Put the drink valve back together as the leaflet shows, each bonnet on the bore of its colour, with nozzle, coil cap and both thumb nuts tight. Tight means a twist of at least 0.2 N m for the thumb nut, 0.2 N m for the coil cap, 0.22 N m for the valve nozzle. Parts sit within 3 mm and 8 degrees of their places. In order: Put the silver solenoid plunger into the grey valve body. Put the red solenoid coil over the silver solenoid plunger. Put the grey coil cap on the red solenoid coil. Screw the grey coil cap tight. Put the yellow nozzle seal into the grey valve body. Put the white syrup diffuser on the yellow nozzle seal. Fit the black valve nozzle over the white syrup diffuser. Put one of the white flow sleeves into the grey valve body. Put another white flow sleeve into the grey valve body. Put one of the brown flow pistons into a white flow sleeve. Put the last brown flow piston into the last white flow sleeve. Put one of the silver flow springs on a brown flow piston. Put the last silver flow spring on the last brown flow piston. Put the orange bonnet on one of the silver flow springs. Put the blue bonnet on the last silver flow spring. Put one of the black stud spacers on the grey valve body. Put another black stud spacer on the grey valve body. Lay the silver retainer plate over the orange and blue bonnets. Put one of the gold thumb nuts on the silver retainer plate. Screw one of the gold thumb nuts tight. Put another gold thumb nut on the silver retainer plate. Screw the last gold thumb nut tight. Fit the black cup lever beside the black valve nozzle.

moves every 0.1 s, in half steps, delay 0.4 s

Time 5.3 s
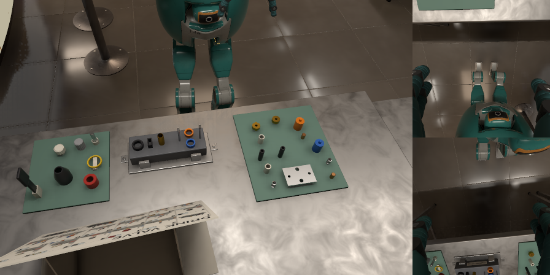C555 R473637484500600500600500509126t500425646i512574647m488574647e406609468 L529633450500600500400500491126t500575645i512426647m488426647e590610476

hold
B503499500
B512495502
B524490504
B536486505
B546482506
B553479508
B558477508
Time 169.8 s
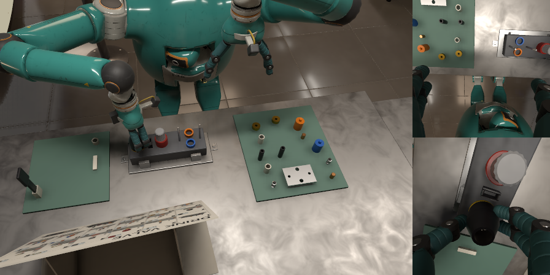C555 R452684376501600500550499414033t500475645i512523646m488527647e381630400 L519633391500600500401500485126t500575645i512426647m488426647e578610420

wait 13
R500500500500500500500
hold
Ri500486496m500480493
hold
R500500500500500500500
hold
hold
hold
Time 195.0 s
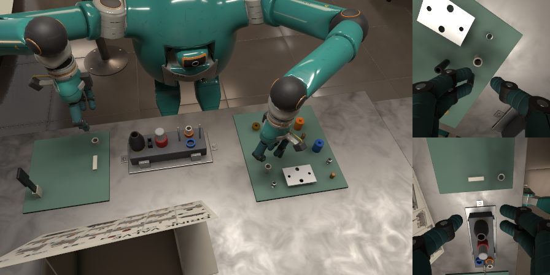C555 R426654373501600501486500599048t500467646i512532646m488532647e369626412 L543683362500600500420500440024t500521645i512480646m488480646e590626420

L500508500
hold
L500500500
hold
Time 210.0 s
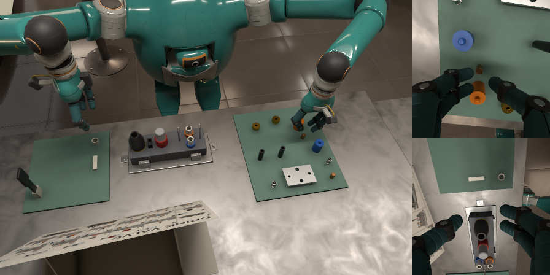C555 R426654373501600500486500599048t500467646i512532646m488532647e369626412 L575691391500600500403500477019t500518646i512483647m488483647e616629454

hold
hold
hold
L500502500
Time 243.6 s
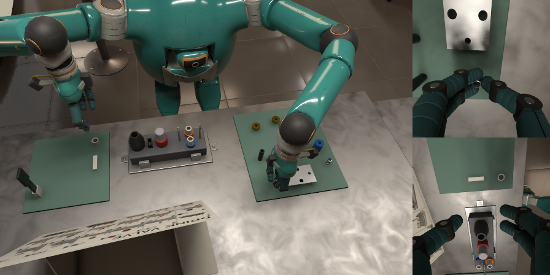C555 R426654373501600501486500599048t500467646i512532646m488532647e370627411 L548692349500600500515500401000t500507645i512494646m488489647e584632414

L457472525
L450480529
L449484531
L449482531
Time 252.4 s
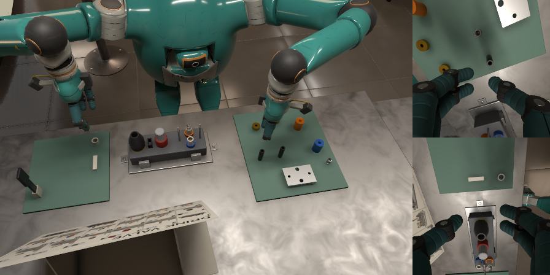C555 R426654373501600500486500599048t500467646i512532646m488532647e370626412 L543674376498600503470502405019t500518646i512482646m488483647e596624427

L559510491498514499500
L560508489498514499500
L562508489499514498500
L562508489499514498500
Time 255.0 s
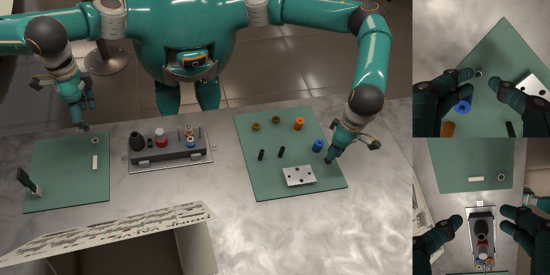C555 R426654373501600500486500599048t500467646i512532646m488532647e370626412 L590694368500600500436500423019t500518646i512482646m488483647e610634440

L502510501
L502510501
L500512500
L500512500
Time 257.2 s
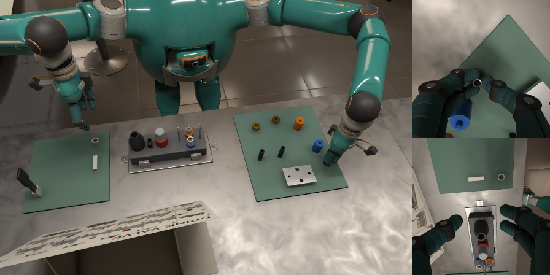C555 R426654373501600500486500599048t500467646i512532646m488532647e370626412 L590699368500600500436500423000t500508647i512489647m488492647e611636440

Li500505498m500502499
hold
hold
L500496500
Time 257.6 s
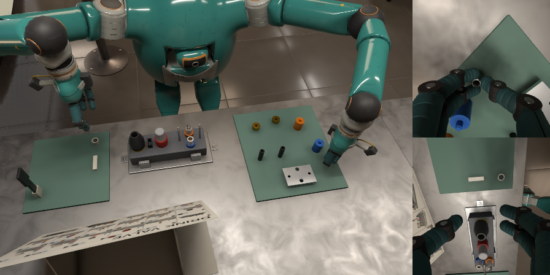C555 R426654373501600501486500599048t500467646i512532646m488532647e370626412 L590700368500600500436500423000t500507646i512489647m488492647e611636440

L500488500
L500476500
L500464500
L500450500
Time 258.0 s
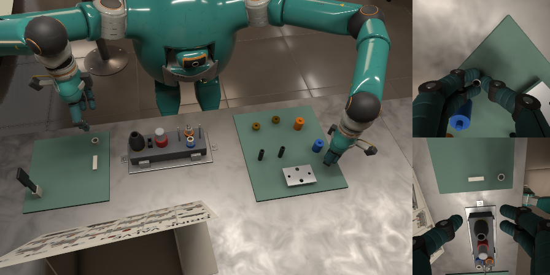C555 R426654373501600501486500599048t500467646i512532646m488532647e370626412 L590700368500600500436500423000t500507646i512490647m488493646e611636440

L498442499
L491440502502498501500
L480446503502496501500
L462462501500490500500
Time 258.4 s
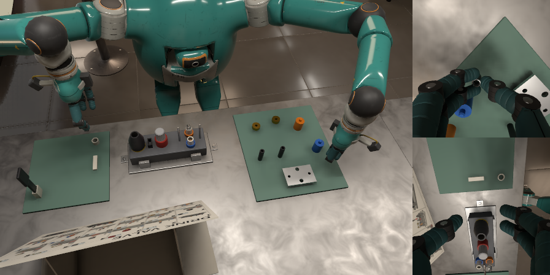C555 R426654373501600501486500599048t500467646i512532646m488532647e370626412 L590692368500600500436500423000t500507646i512490647m488492646e610634440

L445478502500484500500e487482488
L439486503500482500500
L438488504500480500500
L438490506500480500500
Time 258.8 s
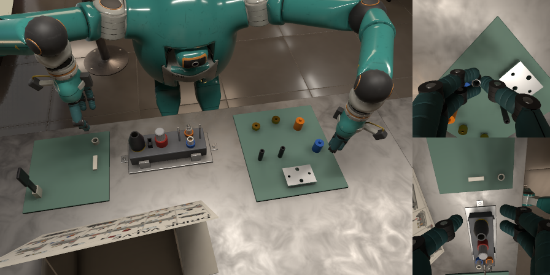C555 R426654373501600500486500599048t500467646i512532646m488532647e370626412 L586680368499600500439500421000t500507646i512490647m488492646e609630439

L438488504500482500500
L438488504502482501500
L438490504502480501500
L436490504500480500500
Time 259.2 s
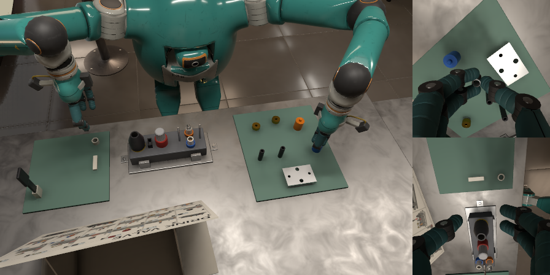C555 R426654373501600501486500599048t500467646i512532646m488532647e369626412 L574678369500600500449500414000t500507646i512490647m488492646e606628437

L436490506500482500500
L436490504499482502500e475484480
L436490504499482502500
L438488504500480500500
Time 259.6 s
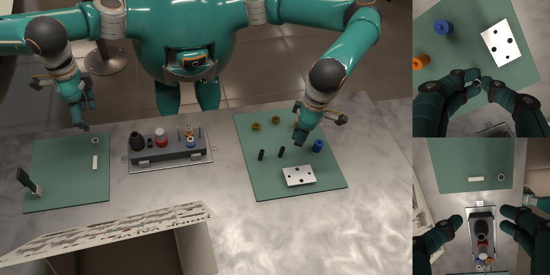C555 R426654373501600501486500599048t500467646i512532646m488532647e370626412 L559675370500600500464500407000t500507646i512490647m488492646e601626431

L438488506500480500500
L438488506500482500500
L438490504500482500500
L438490504500480500500
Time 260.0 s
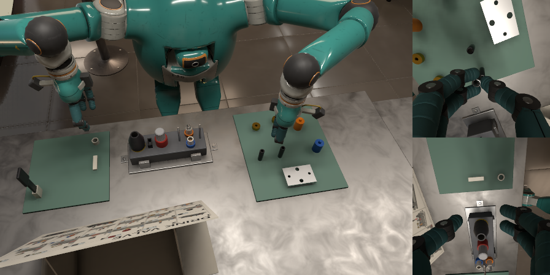C555 R426654373501600501486500599048t500467646i512532646m488532647e370626412 L546673371499600500476500403000t500507646i512490647m488493646e597623427

L438490504499480502500
L438488504499482502500
L438488504500482500500
L438488504500482500500e455482482
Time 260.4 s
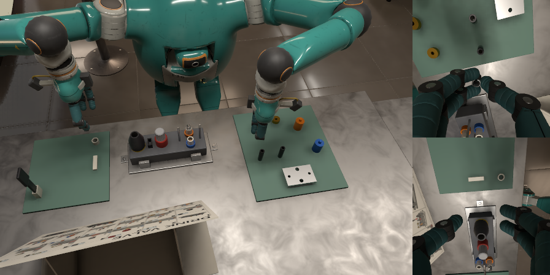C555 R426654373501600500486500599048t500467646i512532646m488532647e370626412 L533671372500600500490500400000t500507646i512490647m488493646e590621422

L438490504500482500500e455480484
L438492504500484500500
L436492504499488502500
L436498504
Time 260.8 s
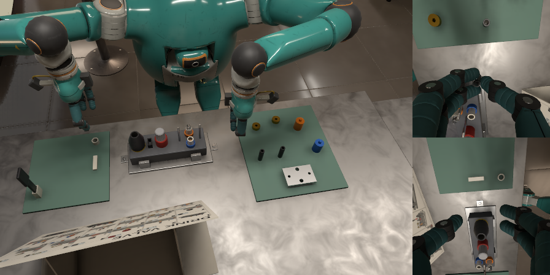C555 R426654373501600500486500599048t500467646i512532646m488532647e370626412 L519669373500600500504500400000t500507646i512490647m488493646e581619417

L436498504500498500500
L436500504
L440506505
L451522502
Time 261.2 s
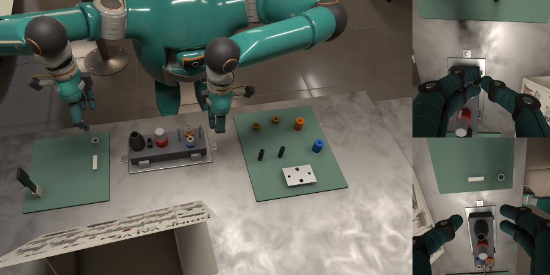C555 R426654373501600501486500599048t500467646i512532646m488532647e370626412 L504667374499600500515500401000t500507646i512490647m488493646e568615412

L466538500
L483544501
L496540501
L502528501
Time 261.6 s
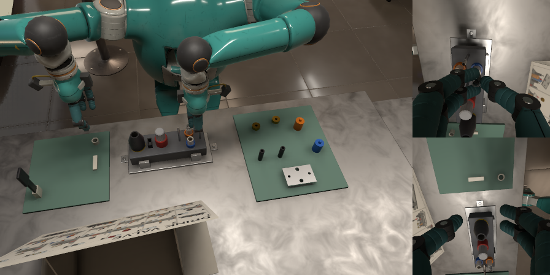C555 R426654373501600500486500599048t500467646i512532646m488532647e370626412 L491669375500600500515500401000t500507646i512490647m488493646e558616409

L502516501
L500508500
hold
hold
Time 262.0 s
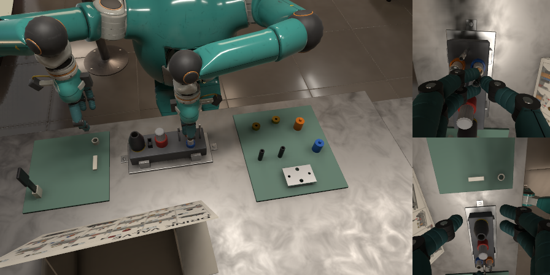C555 R426654373501600501486500599048t500467646i512532646m488532647e370626412 L489677375500600500515500401000t500507646i512490647m488493646e557619407

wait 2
L501500498502500501500
L501502498504500499500
L501504498504500499500
L501504498504500499500
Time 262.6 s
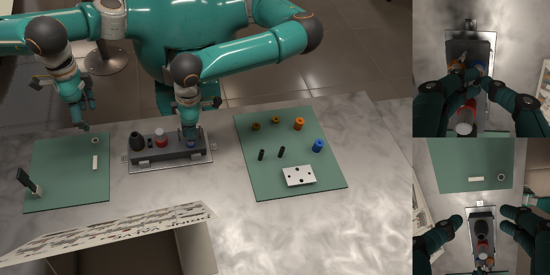C555 R426654373501600500486500599048t500467646i512532646m488532647e370626412 L489678375499600500515500401000t500507646i512490647m488493646e557620407

L501504498504500499500
L500504500
L499504502
L499504502
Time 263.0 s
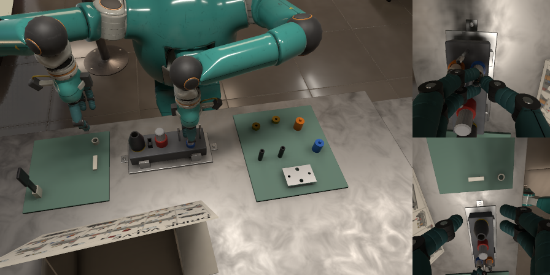C555 R426654373501600501486500599048t500467646i512532646m488532647e370626412 L489678375500600502515502401000t500507646i512490647m488493646e556621407

L500504500
L500504500
L500506500
L500506500
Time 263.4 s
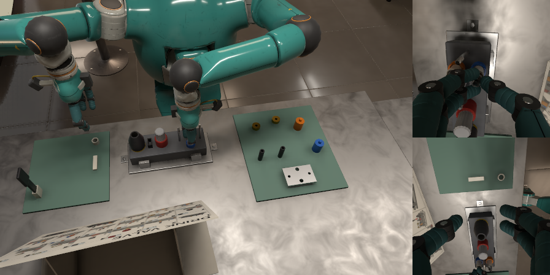C555 R426654373501600500486500599048t500467646i512532646m488532647e370626412 L489679375500600504515504401000t500507646i512490647m488493646e556621406

hold
hold
hold
L500502500
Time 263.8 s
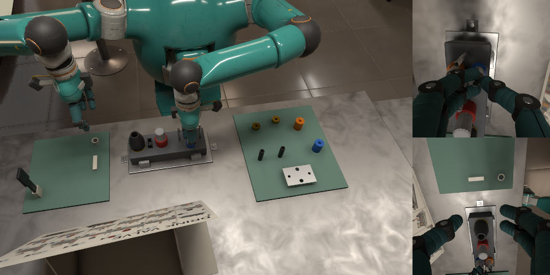C555 R426654373501600501486500599048t500467646i512532646m488532647e370626412 L489680375500600504515504401000t500507646i512490647m488493646e556622406

hold
L500502500
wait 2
Lt500498499i500503499m500501500
Lt500501500i500501500m500501500
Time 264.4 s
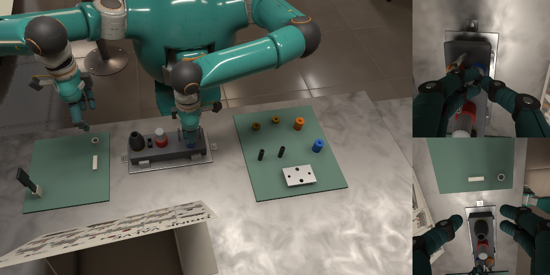C555 R426654373501600501486500599048t500467646i512532646m488532647e370626412 L489681375500600504515504401000t500507646i512490647m488493646e556622406

Lt500502500i500498500m500498500
Lt500503500i500497500m500497500
Lt500503500i500496500m500495500
Lt500509500i500492500m500491500
Lt500516499i500482499m500481499
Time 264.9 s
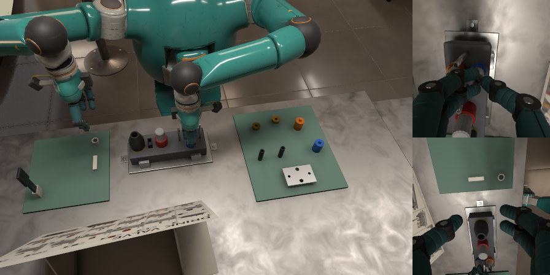C555 R426654373501600501486500599048t500467646i512532646m488532647e370626412 L489681375500600504515504401000t500508646i512489647m488492647e556622406

Li500481499m500480499
Li500489500m500488500
Li500501500m500499501
Li500505500
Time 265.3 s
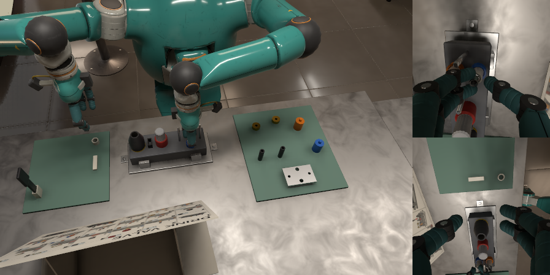C555 R426654373501600501486500599048t500467646i512532646m488532647e370626412 L489681375500600504515504401019t500517646i512480647m488483646e556622406

Li500505500m500504500
L500496500m500502500
L500492500
L500482500
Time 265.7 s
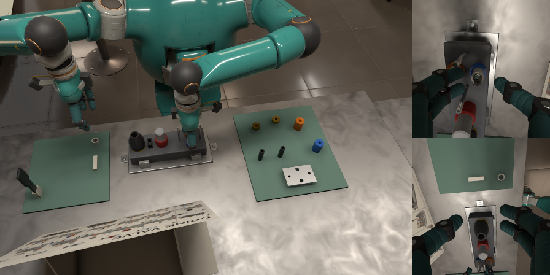C555 R426654373501600501486500599048t500467646i512532646m488532647e370626412 L489681375500600504515504401037t500526645i512471646m488472646e556622406

L500470500
L503460503
L513452504
L527458508500502500500
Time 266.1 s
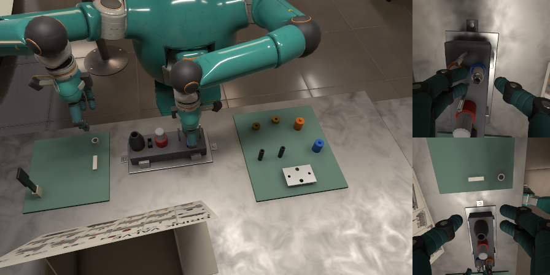C555 R426654373501600501486500599048t500467646i512532646m488532647e370626412 L489679375500600504515504401034t500526645i512475646m488475647e556621406

L546476514500506500500
L557494517500510500500
L563500519500508500500e560494522
L563502519500508500500
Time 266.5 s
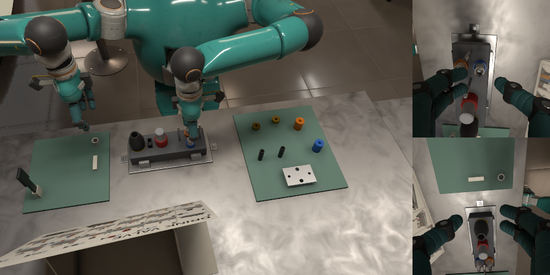C555 R426654373501600500486500599048t500467646i512532646m488532647e370626412 L492670376500600504515504401034t500526645i512475646m488475647e558617409

L561504518500508500500
L559506520500510500500
L559508518500510500500
L559508518500508500500
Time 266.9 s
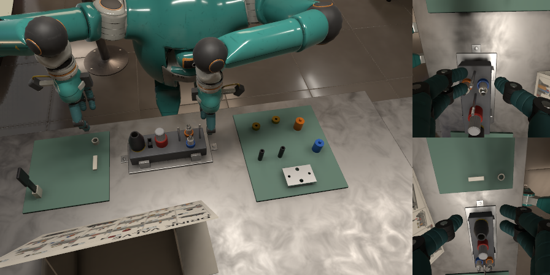C555 R426654373501600501486500599048t500467646i512532646m488532647e370626412 L504669379500600503509503400034t500526645i512475646m488475647e568616412

L561508518500508500500
L561508518501508498500
L559510518501508498500
L559510518500508500500
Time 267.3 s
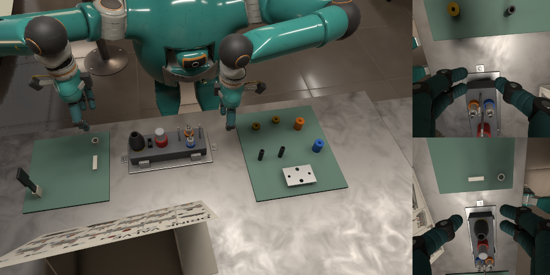C555 R426654373501600500486500599048t500467646i512532646m488532647e370626412 L517670384500600503502503400034t500526645i512475646m488475647e580617417

L561510518500508500500
L561508520500508500500e543502544
L559508520500510500500
L559508520498510499500
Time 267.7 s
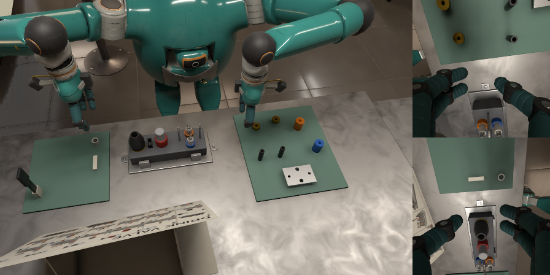C555 R426654373501600501486500599048t500467646i512532646m488532647e370626412 L530672388500600502496502400034t500526645i512475646m488475647e592619424

L559510518498508499500
L559510518500508500500
L559510520500508500500
L559508520500508500500
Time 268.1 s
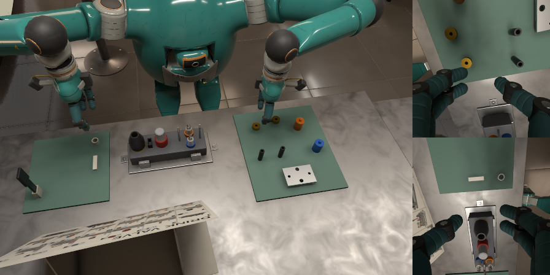C555 R426654373501600500486500599048t500467646i512532646m488532647e370626412 L545674392500600502488502401034t500526645i512475646m488475647e604622436

L559508518500508500500
L561508518500508500500
L561510518498508499500
L554518516499508498500
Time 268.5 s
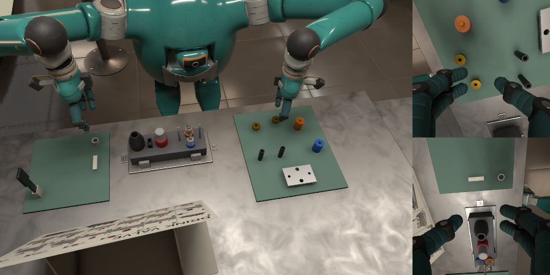C555 R426654373501600501486500599048t500467646i512532646m488532647e370626412 L556676396500600501483501401034t500526645i512475646m488475647e610624445

L542532513501506498500
L527540508
L511540503
L502534501
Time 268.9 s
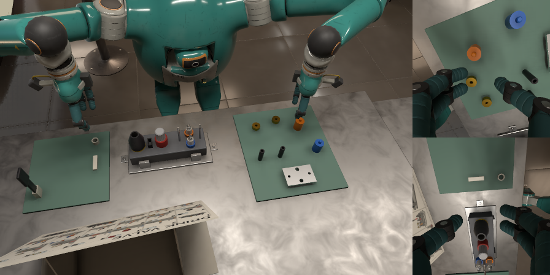C555 R426654373501600500486500599048t500467646i512532646m488532647e370626412 L570679400500600500476500403034t500526645i512475646m488475647e617626458

L500522500
L500512500
hold
hold
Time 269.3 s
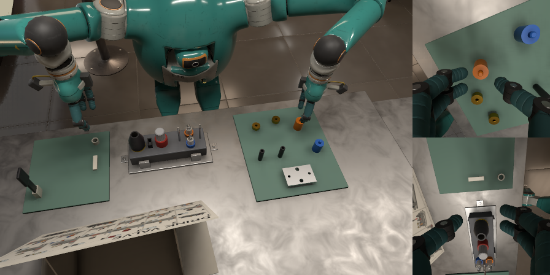C555 R426654373501600501486500599048t500467646i512532646m488532647e370626412 L574687401501600500475501403034t500526645i512475646m488475647e618628461

L500500500
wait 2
L500502500
L500504500
L498506499
L498508499499502502500
L498512499
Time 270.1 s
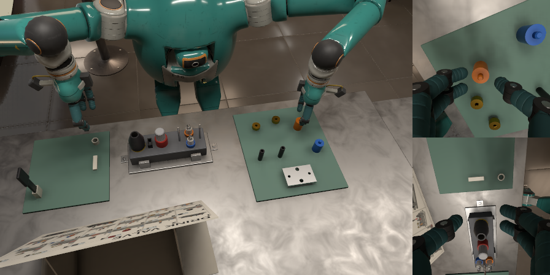C555 R426654373501600500486500599048t500467646i512532646m488532647e370626412 L574689401501600500475501403034t500526645i512475646m488475647e618629461

L500512500
L500512500
L498512499
L498512499
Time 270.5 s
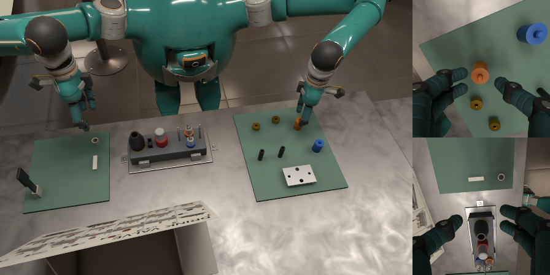C555 R426654373501600501486500599048t500467646i512532646m488532647e370626412 L574690401500600500475500403034t500526645i512475646m488475647e618629461

L498510499
L500510500
L500512500
L500510500
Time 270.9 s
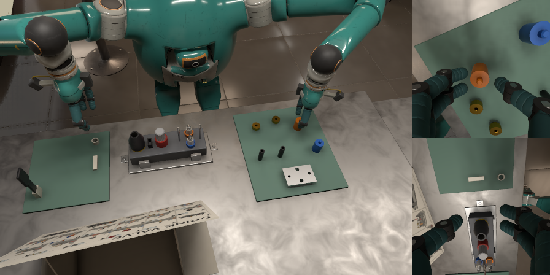C555 R426654373501600501486500599048t500467646i512532646m488532647e370626412 L573693401500600500474500403034t500526645i512475646m488475647e618630461

L498508499
hold
L499502502
hold
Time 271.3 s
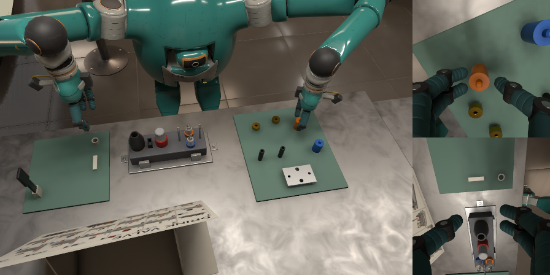C555 R426654373501600500486500599048t500467646i512532646m488532647e370626412 L573695401500600500474500403034t500526645i512475646m488475647e618630460

hold
hold
Lt500496500i500504500m500505500
hold
